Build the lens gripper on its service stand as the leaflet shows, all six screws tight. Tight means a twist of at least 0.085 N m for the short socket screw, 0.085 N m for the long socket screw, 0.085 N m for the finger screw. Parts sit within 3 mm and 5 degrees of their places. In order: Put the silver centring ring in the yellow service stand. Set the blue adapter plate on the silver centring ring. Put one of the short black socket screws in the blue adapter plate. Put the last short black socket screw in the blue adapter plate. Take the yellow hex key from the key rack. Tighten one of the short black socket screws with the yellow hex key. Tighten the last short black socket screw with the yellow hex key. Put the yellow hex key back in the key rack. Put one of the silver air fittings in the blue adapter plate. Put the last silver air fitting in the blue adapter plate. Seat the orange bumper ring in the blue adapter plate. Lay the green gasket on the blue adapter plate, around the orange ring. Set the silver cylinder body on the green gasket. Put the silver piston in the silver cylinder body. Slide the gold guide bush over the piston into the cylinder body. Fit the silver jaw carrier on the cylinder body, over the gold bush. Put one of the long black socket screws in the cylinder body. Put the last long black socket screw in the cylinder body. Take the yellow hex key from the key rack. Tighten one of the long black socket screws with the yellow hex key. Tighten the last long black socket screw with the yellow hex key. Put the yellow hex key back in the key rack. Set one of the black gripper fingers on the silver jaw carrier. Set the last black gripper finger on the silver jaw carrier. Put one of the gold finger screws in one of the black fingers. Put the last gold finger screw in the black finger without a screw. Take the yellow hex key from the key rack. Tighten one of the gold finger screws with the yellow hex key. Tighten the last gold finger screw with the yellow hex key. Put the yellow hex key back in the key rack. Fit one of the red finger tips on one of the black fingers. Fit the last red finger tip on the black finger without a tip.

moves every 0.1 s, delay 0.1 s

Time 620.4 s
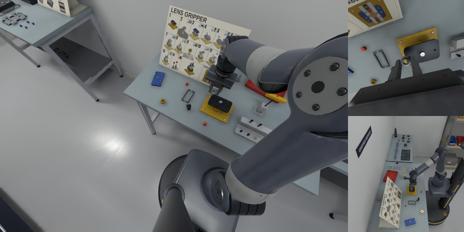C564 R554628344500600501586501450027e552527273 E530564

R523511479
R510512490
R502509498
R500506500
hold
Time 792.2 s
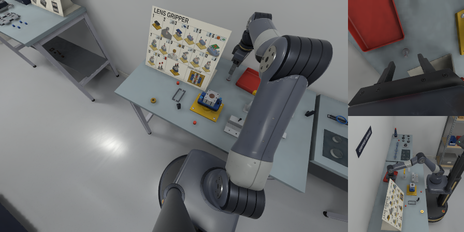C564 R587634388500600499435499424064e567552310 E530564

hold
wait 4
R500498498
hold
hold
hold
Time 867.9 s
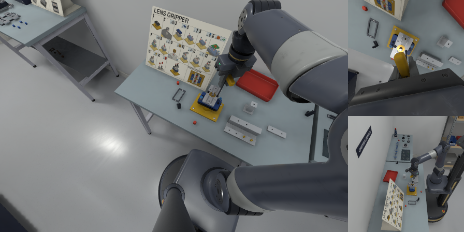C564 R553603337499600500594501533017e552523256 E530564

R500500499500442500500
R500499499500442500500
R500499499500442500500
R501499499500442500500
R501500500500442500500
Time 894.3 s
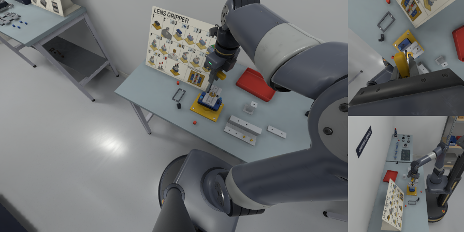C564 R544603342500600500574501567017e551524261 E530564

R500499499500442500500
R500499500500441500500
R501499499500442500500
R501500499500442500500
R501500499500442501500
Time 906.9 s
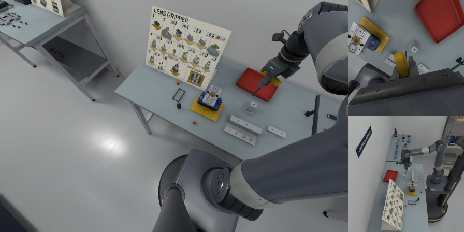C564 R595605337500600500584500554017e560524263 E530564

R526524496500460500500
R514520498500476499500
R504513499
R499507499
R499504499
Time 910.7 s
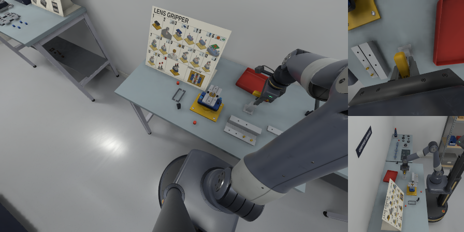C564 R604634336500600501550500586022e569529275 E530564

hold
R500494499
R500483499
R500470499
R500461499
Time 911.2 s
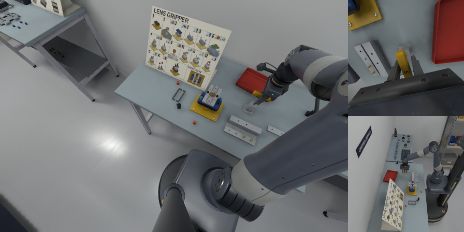C564 R604629336500600501550500586030e569528273 E530564

R490462500500503500500
R472469500500508500500
R456480501500511500500
R447490501500512500500
R445497500499512500500
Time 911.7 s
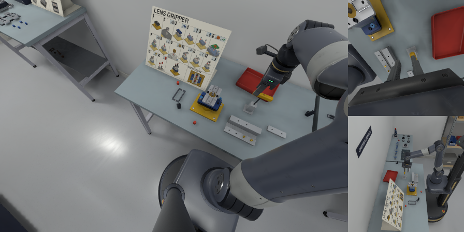C564 R590613337500600501560499580030e561525265 E530564

R444499500500513501500
R444500501500513501500
R444500501500512501500
R444500501500512501500
R444500500500513501500
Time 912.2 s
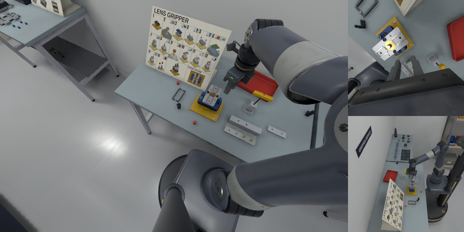C564 R560612337500600500577499563030e554523259 E530564

R444500500500513501500
R444500501500513501500
R445502501500512501500
R445507501500512501500
R448516501500513501500
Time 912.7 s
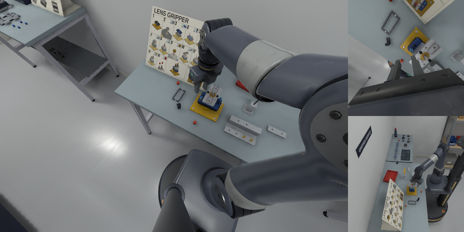C564 R529613338500600500590500543030e548524261 E530564

R455528501500513501500
R466538500500512501500
R481544500500510501500
R492537500500507501500
R498522499
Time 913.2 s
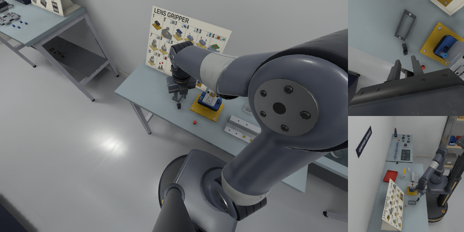C564 R511631338500600499597500523030e540527272 E530564

R500509499
hold
hold
hold
R502507499500501500500
R502515499
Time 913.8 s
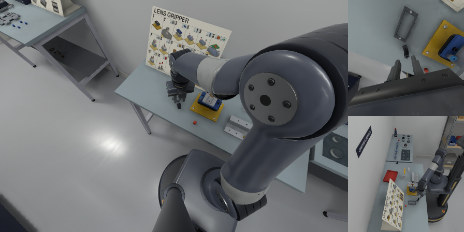C564 R510635338500600500598500521030e538528275 E530564

R502522500500501500500
R501525499500502501500
R501521499
R501512499
hold
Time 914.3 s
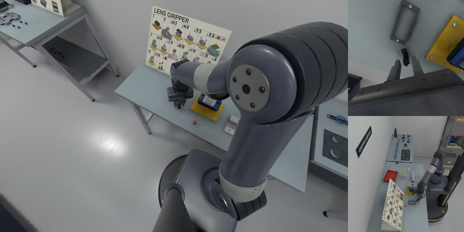C564 R511646338499600499598501519030e536531281 E530564

R501501499
hold
hold
R501499500500500500493
hold
hold
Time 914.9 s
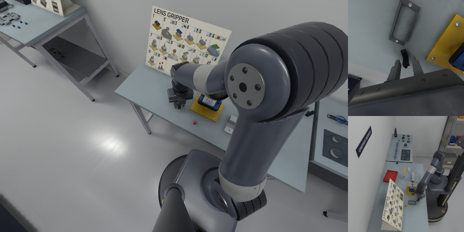C564 R511647338499600499598501519028e536532282 E530564

R500500499500500500493
hold
R500499499501500500493
hold
R501499499500500500500
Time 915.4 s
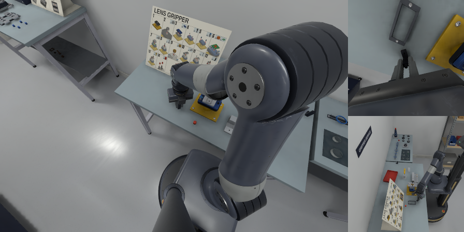C564 R511647338499600500598501519015e536532282 E530564

R501498499
R501490499500500500494
R502479500500501500504
R508465501500508500500
R517455502500515500500
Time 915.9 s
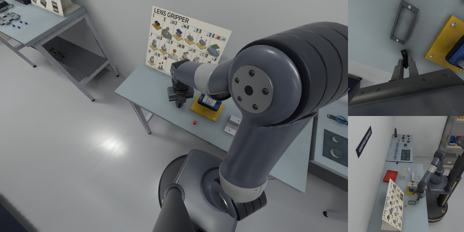C564 R511643338499600500598501518015e537530279 E530564

R528454504500519500500
R536458505500520500500
R541463506500520500500
R545466506499520500500
R547469506499520500500
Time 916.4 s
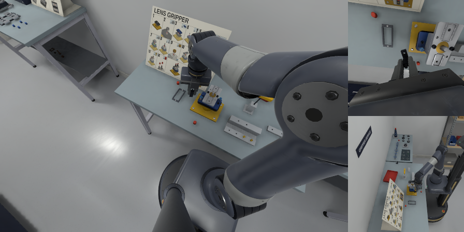C564 R527620341499600500599501484015e546525267 E530564

R547474506500519499500
R543489505500517499500
R536504505500515499500
R521512503500509499500
R507511500
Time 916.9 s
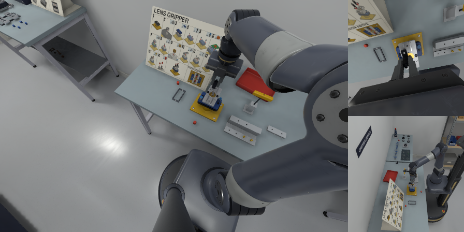C564 R550611344499600500588501452015e552524265 E530564

R501507499
R500504499
hold
hold
hold
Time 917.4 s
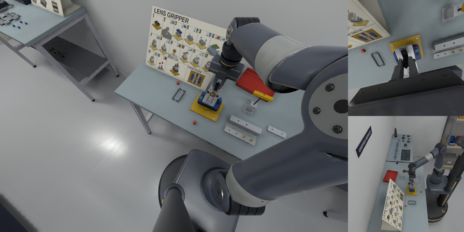C564 R551615344499600500587500450015e552525266 E530564

R500501500
R500503500
R500505499
R500505499
R501504499
hold
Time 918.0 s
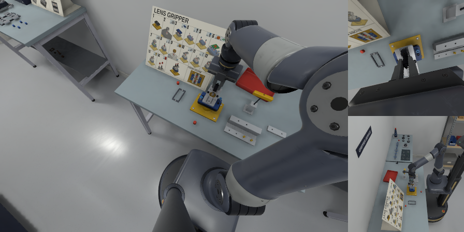C564 R551617344499600500587501450015e552525267 E530564

hold
hold
R500499500500500501515
hold
R501500499500500500500
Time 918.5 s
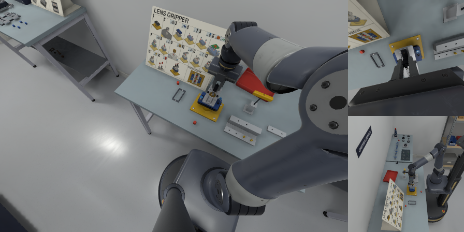C564 R551617344499600500587501450020e552525268 E530564

hold
R501497499
R500490500
R500484500
R501480499
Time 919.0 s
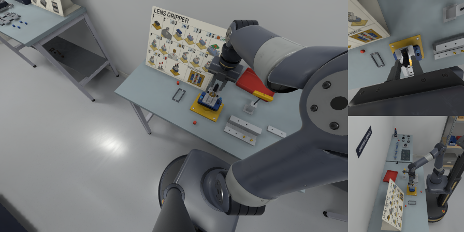C564 R551616344499600500587501450030e552525267 E530564

R507474498500501500500
R518467497500502500500
R531470496500503500500
R544484494500503500500
R552498493500503500500
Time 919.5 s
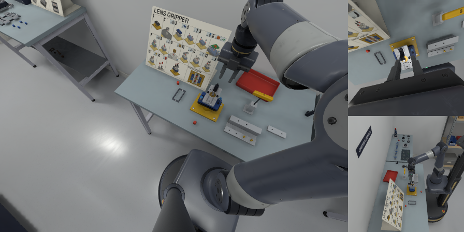C564 R558601344499600500585501448030e553524262 E530564

R554507492500503500500
R553512492500503499500
R553513493500503499500
R553513493500503499500
R553513493500503499500
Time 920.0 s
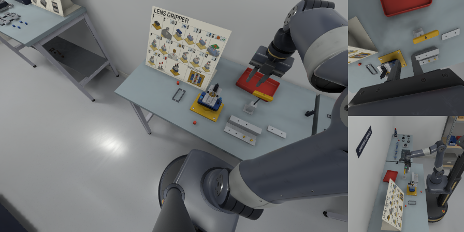C564 R587605340498600500582501443030e559524264 E530564

R553513492500504499500
R553513492500504499500
R553513493500503499500
R553513493500503499500
R552513493500503499500
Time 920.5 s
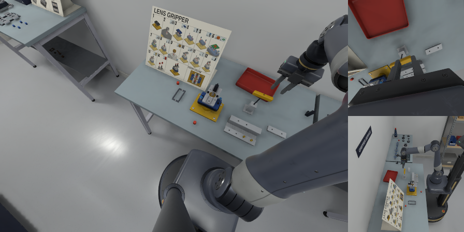C564 R615612336499600500578501438030e570528270 E530564

R552513492500503500500
R551513493500503500500
R552513493500503499500
R552512493500503499500
R552512493500504499500
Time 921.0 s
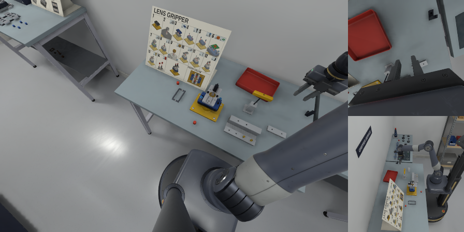C564 R644619333499600500575501433030e586536277 E530564

R552514492500504499500
R551516492500503499500
R547519493500503499500
R539523495500503499500
R527522496
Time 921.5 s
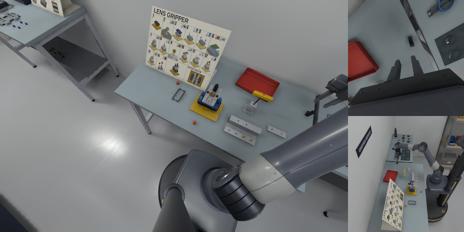C564 R672627329499600500570500429030e605550282 E530564

R512515498
R502508499
hold
hold
hold
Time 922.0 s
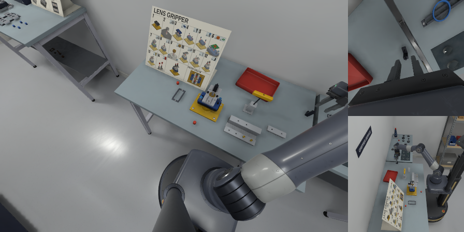C564 R679635328500600500569500428030e611556283 E530564

hold
hold
R498499499
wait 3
R497506499500501500500
R496514499
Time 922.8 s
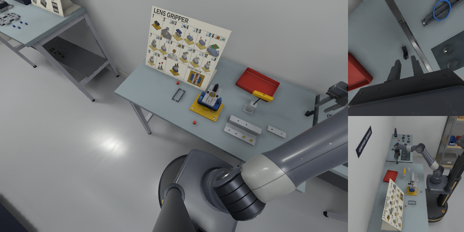C564 R679635328500600500569500428030e611556283 E530564

R497522499
R499525499500501500500
R499520499
R499512499
R499504499
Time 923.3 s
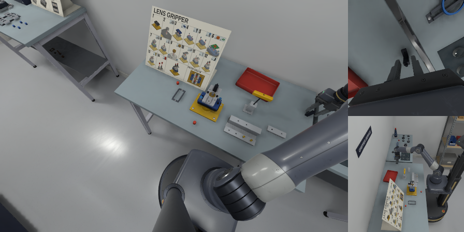C564 R678646328500600500568500426030e612558284 E530564

hold
hold
hold
R500499500500500500493
hold
hold
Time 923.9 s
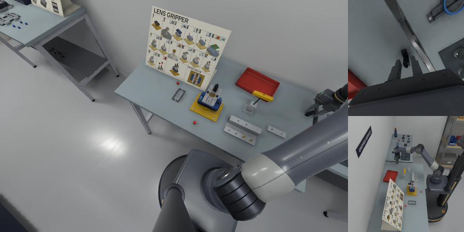C564 R678647328500600500568500426023e612558285 E530564

R499499499500500500493
hold
R499499499500500500494
hold
R500499499501500500494
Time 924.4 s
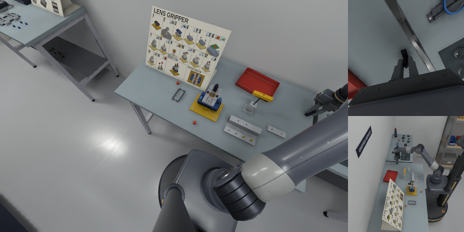C564 R678647328500600500568500426015e612559285 E530564

R500494499
R500485499
R499470500500492500500
R497455500500479500500
R492447499500470500500
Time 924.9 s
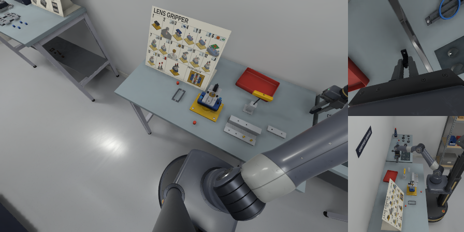C564 R678638328500600500574501433015e611556284 E530564

R486446500499466500500
R478449501499464500500
R467455501500464500500
R457466501500464500500
R449480501500464500500
